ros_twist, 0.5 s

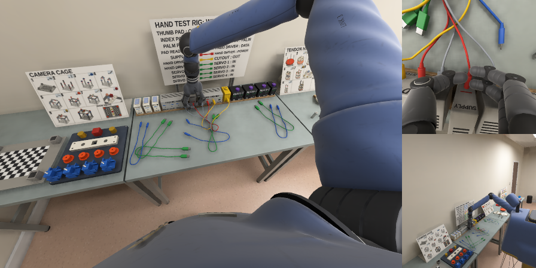R 793 -112 38, -1 1 -100, -13 99 1, 2, tips 0 -14 159, 15 10 160, -15 11 161. Base. Head -12 52. Camera 129 -20 611, 60 -12 -79, -21 -98 0

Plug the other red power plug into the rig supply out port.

twist: {linear: {x: 0.009, y: 0.000, z: 0.001}, angular: {x: 0.00, y: 0.00, z: 0.00}}
gripper: {position: 0.000}
thumb: {thumb_x: 0.000, thumb_y: 0.000, thumb_z: 0.000}
index: {index_x: 0.000, index_y: 0.000, index_z: 0.000}
middle: {middle_x: 0.000, middle_y: 0.000, middle_z: 0.000}
cmd_vel: {linear: {x: 0.000, y: 0.000}, angular: {z: 0.000}}
head: {pan: 0.00, tilt: 0.00}
